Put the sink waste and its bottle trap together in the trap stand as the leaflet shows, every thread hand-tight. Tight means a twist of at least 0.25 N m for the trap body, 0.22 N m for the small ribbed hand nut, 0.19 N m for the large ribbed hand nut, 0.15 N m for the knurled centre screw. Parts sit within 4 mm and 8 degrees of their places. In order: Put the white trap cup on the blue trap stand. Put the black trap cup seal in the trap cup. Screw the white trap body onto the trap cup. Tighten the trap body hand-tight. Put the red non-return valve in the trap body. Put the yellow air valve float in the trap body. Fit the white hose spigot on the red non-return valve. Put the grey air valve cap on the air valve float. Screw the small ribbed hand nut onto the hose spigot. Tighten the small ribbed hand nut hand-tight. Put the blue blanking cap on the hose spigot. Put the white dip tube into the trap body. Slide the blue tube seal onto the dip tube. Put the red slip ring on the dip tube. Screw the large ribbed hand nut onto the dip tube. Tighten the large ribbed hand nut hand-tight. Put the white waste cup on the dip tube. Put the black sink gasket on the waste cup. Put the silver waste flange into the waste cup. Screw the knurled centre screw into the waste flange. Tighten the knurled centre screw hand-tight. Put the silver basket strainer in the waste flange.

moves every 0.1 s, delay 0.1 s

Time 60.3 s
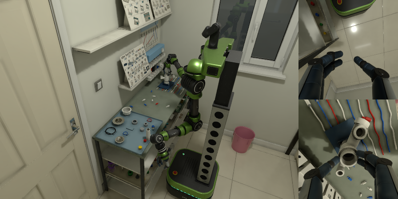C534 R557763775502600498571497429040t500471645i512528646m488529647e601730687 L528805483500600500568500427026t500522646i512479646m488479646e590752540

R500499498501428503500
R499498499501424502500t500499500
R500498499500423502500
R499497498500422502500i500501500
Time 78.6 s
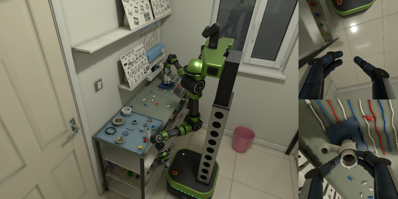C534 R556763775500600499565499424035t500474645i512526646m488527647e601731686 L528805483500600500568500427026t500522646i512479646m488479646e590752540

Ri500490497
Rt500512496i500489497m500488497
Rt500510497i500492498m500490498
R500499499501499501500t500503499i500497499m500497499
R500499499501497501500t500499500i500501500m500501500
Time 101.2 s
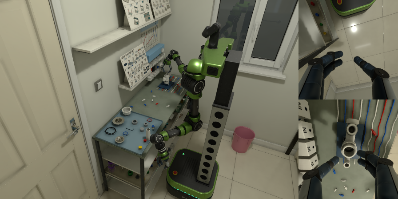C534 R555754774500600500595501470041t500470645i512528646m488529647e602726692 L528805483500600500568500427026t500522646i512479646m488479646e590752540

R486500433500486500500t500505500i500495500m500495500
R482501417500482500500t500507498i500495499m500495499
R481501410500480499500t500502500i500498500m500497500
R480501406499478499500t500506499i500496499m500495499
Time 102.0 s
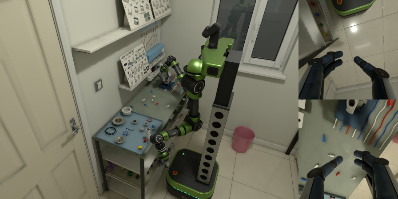C534 R544755725500600501600500509027t500478645i512522647m488522647e602743666 L528805483500600500568499427026t500522646i512479646m488479646e590752540

R480502405499471500500
R480501406499470500500
R480501406499469500500
R481501405500468501500
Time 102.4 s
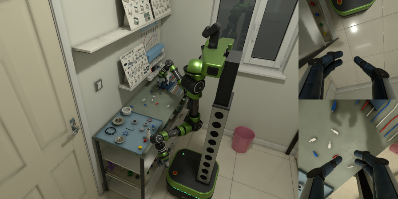C534 R537756695500600501592500539029t500477646i512522647m488523647e604748652 L528805483500600500568499427026t500522646i512479646m488479646e590752540

R481502405502467504500
R482502405503466509500
R482502405504465513500
R482502406503465513500
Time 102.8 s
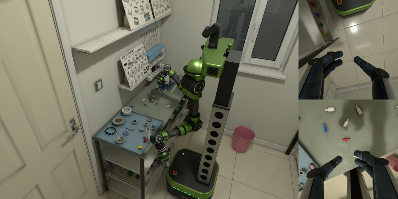C534 R531756666494600504573502569029t500477646i512522647m488523647e606751642 L528805483500600500568499427026t500522646i512479646m488479646e590752540

R481502406502464510500
R480502406501465508500
R480502406501465506500
R480502406501466504500
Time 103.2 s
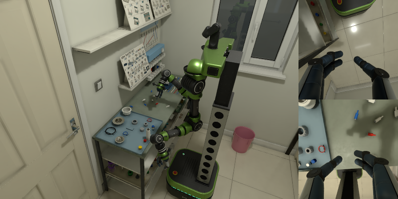C534 R525757641483599503546505589029t500477646i512522647m488523647e610752634 L528805483500600500568500427026t500522646i512479646m488479646e590752540

R480501405500467503500
R480501405500468502500
R480501405500469501500
R480501405500470500500
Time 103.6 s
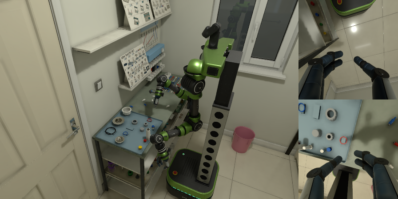C534 R518758611480598498512504599029t500477646i512522647m488523647e604751630 L528805483500600500568499427026t500522646i512479646m488479646e590752540

R479501405501471499500
R479501405503473493500
R479501404506474488500
R478500404507475486500
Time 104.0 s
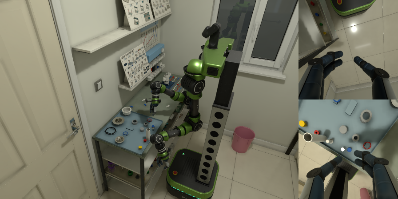C534 R510759579485599495477502597029t500477646i512522647m488523647e590746621 L528805483500600500568500427026t500522646i512479646m488479646e590752540

R479500404507476487500
R479500405505478491500
R479502411502480496500
R476514438500486499500
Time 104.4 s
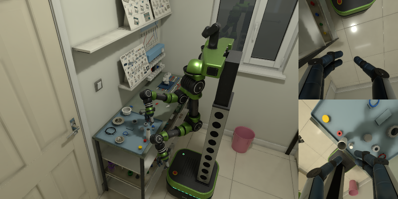C534 R504759553499600500456499590029t500477646i512522647m488523647e571732604 L528805483500600500568499427026t500522646i512479646m488479646e590752540

R475528468
R481545490
R489554499
R495553501
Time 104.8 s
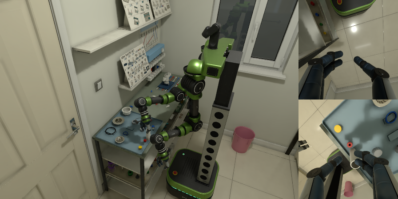C534 R496769537501600501445500584029t500477646i512522647m488523647e562719594 L528805483500600500568500427026t500522646i512479646m488479646e590751540

R499544501
R501529501
hold
hold
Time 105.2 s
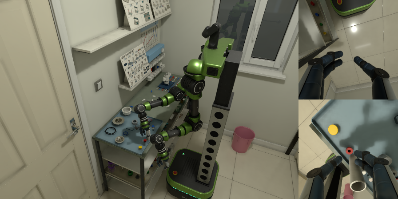C534 R495782537500600500445500584029t500477646i512522647m488523647e561718594 L528805483500600500568500427026t500522646i512479646m488479646e590751541

R501501501
hold
hold
R501505500502505501500t500498500i500502500m500502500
R502511500503508502500
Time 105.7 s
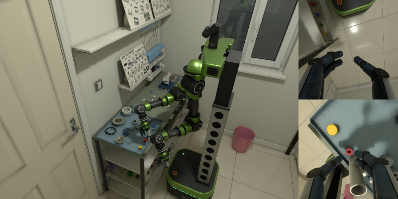C534 R495783538500600500445500584029t500477646i512522647m488523647e561718594 L528805483500600500568500427026t500522646i512479646m488479646e590751540

R502520500504509502500
R502524501
R501525501
R501523500
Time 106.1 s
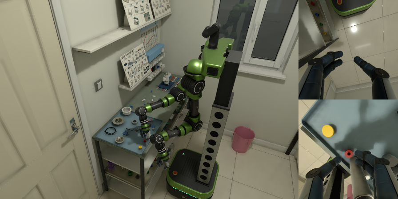C534 R495788538499600504452496588033t500475646i512524647m488525647e562719594 L528805483500600500568500427026t500522646i512479646m488479646e590752540

R501516500
hold
hold
hold
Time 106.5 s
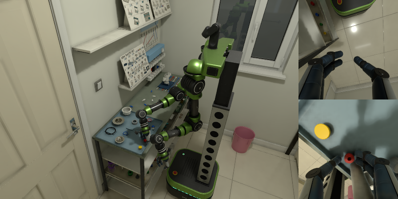C534 R495794538499600504453496588033t500475646i512524647m488525647e561717593 L528805483500600500568500427026t500522646i512479646m488479646e590752540

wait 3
R502499501
R502499502
hold
hold
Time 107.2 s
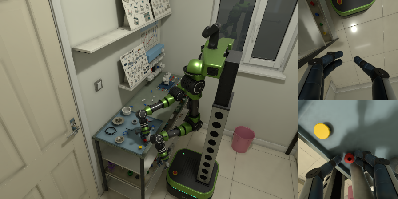C534 R495795538498600504453496588033t500475646i512524647m488525647e561717593 L528805483500600500568500427026t500522646i512479646m488479646e590752540

hold
hold
Rt500505500i500494500m500495500
hold
Rt500505500i500494500m500495500
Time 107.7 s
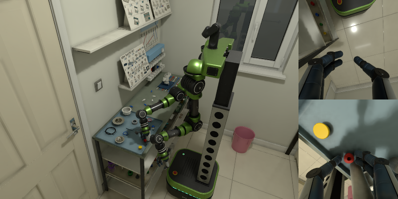C534 R495795538498600504453496588029t500477646i512522647m488523647e561718593 L528805483500600500568500427026t500522646i512479646m488479646e590752540

Rt500505500i500494500m500495500
Rt500505500i500494500m500495500
Rt500505500i500494500m500495500
Rt500500499i500499499m500495500
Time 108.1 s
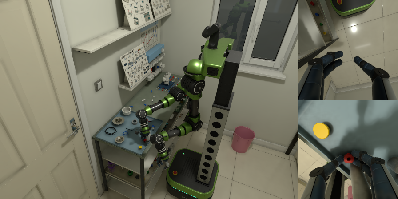C534 R495795538498600504453496588018t500482646i512516648m488517647e561718593 L528805483500600500568500427026t500522646i512479646m488479646e590752540

Rt500502500i500497499m500499500
Rt500505498i500495498m500497499
Rt500508497i500493498m500497498
Rt500507497i500494498
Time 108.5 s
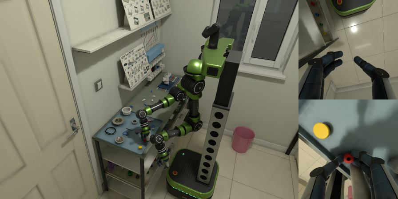C534 R495795538498600504453496588017t500482646i512516647m488516647e561718593 L528805483500600500568500427026t500522646i512479646m488479646e590752540

Rt500506498
Rt500505499
hold
hold
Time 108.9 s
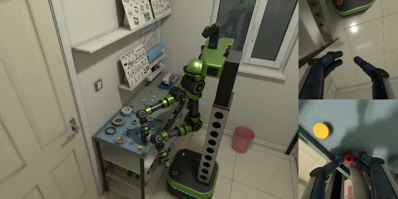C534 R495795538498600504453496588016t500483645i512516647m488516646e561718593 L528805483500600500568500427026t500522646i512479646m488479646e590752540

R502489501
R502476501
R501454501
R502435500
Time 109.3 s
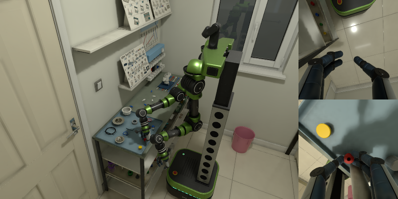C534 R495791538498600504453496588016t500483646i512516647m488516646e562719594 L528805483500600500568500427026t500522646i512479646m488479646e590752540

R506422498
R512421500499499500500t500507498m500496499
R519440519499501499500i500493498m500495499
R524464543498505499500
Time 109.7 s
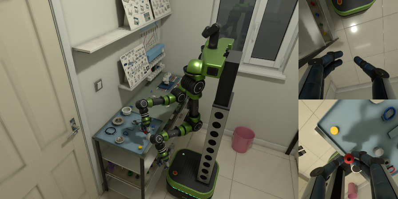C534 R497768538498600503453496588016t500483646i512516647m488516646e564721594 L528805483500600500568500427026t500522646i512479646m488479646e590751540

R523483567498509499500
R519491582498513501500t500507497
R516494590495515507500
R516496593493517513500
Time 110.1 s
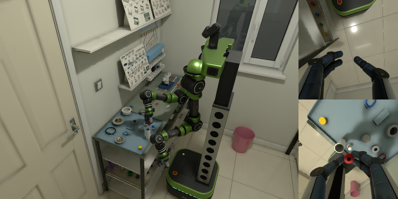C534 R503761557497600500462499592015t500483645i512516647m488516647e571732605 L528805483500600500568500427026t500522646i512479646m488479646e590752540

R516496594492518515500
R516496594494519515500
R515496594496520512500
R515496594497521509500
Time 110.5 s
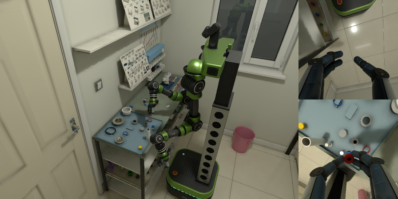C534 R507760586481598494480502598015t500483645i512516647m488516647e587745621 L528805483500600500568500427026t500522646i512479646m488479646e590752540

R515496593498522505500
R515496593499523503500
R516496593500524502500
R516496592500524502500
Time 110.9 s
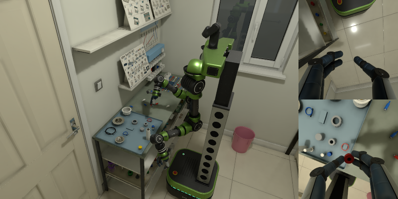C534 R511758615474596497503504600015t500483645i512516647m488516647e599750630 L528805483500600500568500427026t500522646i512479646m488479646e590752540

R518496592501525503500
R519496592501525504500
R520496592501526503500
R520496592501526502500
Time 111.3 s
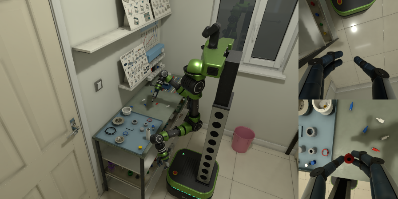C534 R516757644471596504529505596015t500483645i512516647m488516647e606751635 L528805483500600500568500427026t500522646i512479646m488479646e590752540

R521496592501526500500
R521496592501526499500
R522496592501525498500
R523495591500525497500
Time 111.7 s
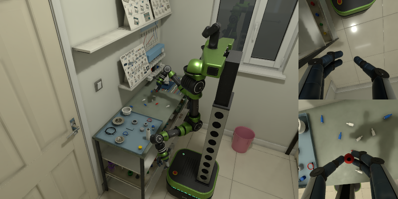C534 R523756672472595512554505584015t500483645i512516647m488516647e608751640 L528805483500600500568500427026t500522646i512479646m488479646e590752540

R525495591499524496500
R525495591499523495500
R526495591499522496500
R527495591499522496500
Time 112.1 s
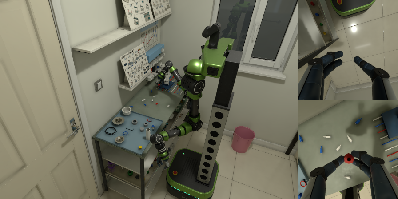C534 R530754701480597516573504568015t500483645i512516647m488516647e605749650 L528805483500600500568500427026t500522646i512479646m488479646e590752540

R527495591497521494500
R527495591494520491500
R527494592489519488500
R526495592485518486500t500506498i500492497m500494497
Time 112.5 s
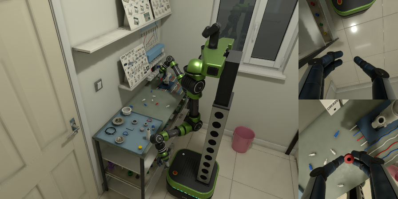C534 R538753729490598515587501550015t500483645i512516647m488516647e601743665 L528805483500600500568500427026t500522646i512479646m488479646e590752540

R526500588487517489500
R525506579492514492500
R519516557497510496500
R512521534
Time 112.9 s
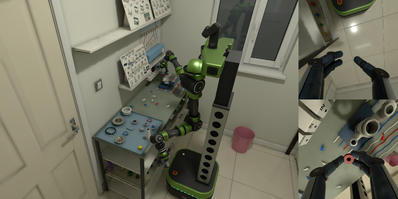C534 R546754756503600501594496534015t500483645i512515647m488515646e597729686 L528805483500600500568500427026t500522646i512479646m488479646e590752540

R506519515501503500500
hold
Rt500505499i500495498m500497499
hold
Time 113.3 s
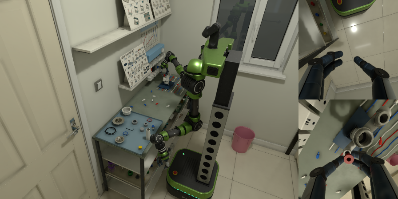C534 R548759762504600501595496531015t500483645i512515647m488515646e597725691 L528805483500600500568500427026t500522646i512479646m488479646e590752540

hold
hold
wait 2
R500499498
R500498497
